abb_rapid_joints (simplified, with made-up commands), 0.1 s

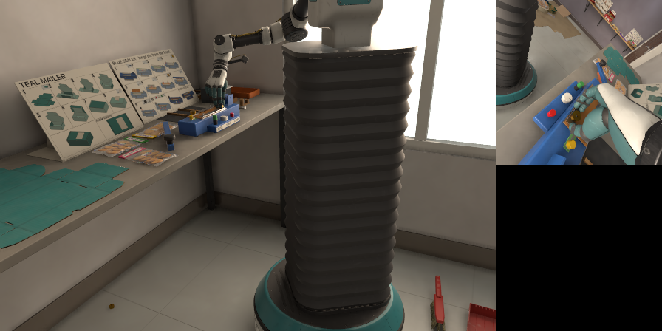R joints -4 54 85 92 -73 -81, 339 -448 866, 1 1 -100, 38 93 1, 31, tips 15 24 125, 23 70 126, 6 69 125, -10 40 66, -21 39 60. Torso joints 459. Base. Camera 395 1231 1277, -9 -92 -38, -99 11 -5
MoveAbsJ [-4.4,54.4,84.5,91.9,-72.9,-80.9], v10, fine, tool0;
g_MoveTo 31.0;
Set_thumb [14.8,23.7,124.8];
Set_index [23.4,69.8,125.6];
Set_middle [6.0,69.5,125.4];
Set_ring [-9.9,40.2,65.8];
Set_little [-21.2,39.3,59.5];
Set_torso [458.8];
Set_base [0.0,0.0,0.0];

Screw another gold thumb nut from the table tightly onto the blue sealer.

MoveAbsJ [9.6,45.7,74.3,80.6,-97.6,-103.0], v600, fine, tool0;
g_MoveTo 11.9;
Set_thumb [15.3,33.1,122.8];
Set_index [22.9,64.2,124.6];
Set_middle [6.0,64.4,124.4];
Set_ring [-9.9,39.4,65.1];
Set_little [-21.0,39.4,59.5];
